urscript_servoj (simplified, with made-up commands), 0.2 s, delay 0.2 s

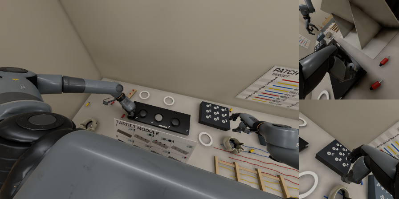R joints 37 104 -89 118 -2 -17 101, 451 -399 177, 0 1 -100, 100 2 0, 52, tips 17 12 124, 27 81 124, 6 81 125, -13 40 67. L joints 40 78 -78 111 114 -44 -87, 376 250 85, 0 0 -100, 24 97 0, 14, tips 17 -25 124, 25 -66 124, 6 -45 64, -14 -43 56. Torso joints 814. Base. Head 17 57. Camera 117 21 756, 52 16 -84, 29 -96 0
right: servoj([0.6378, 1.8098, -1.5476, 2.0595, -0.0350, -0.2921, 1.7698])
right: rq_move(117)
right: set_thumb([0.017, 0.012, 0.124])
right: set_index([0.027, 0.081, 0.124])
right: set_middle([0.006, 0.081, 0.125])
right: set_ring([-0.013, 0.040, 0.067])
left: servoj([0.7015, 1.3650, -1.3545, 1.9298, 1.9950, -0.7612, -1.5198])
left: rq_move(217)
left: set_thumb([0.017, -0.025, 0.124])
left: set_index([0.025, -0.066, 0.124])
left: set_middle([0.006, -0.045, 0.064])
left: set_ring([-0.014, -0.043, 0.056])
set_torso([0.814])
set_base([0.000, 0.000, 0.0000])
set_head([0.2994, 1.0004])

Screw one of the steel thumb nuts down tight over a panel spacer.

right: rq_move(118)
right: set_thumb([0.017, 0.013, 0.124])
right: set_ring([-0.013, 0.040, 0.068])
left: servoj([0.6949, 1.3587, -1.3546, 1.9211, 1.9937, -0.7572, -1.5273])
left: rq_move(254)
left: set_thumb([0.020, -0.043, 0.119])
left: set_index([0.023, -0.048, 0.118])
left: set_middle([0.006, -0.044, 0.064])
left: set_ring([-0.013, -0.042, 0.057])
set_base([0.000, 0.000, 0.0001])
